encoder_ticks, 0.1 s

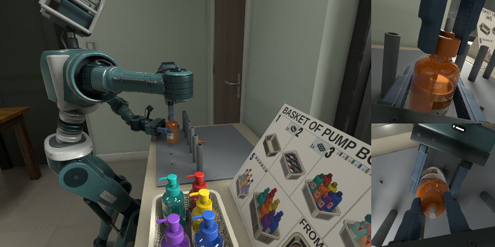R joints 83 62 -82 132 -91 93 -84, 336 -221 950, 0 0 -100, 45 89 0, 31. L joints 40 8 -95 100 -53 -36 -88, 339 -227 895, 51 -86 0, -86 -51 0, 53. Torso joints 381. Base. Camera -114 -1010 1241, 52 78 -34, 82 -57 -4
2997,2757,1113,3546,1013,3110,1089,31,2503,2134,966,3185,1447,1634,1049,53,381,0,0,2048

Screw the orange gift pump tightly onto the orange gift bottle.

2982,2754,1120,3545,1004,3111,1396,25,2504,2135,966,3187,1451,1633,1046,44,381,0,0,2048
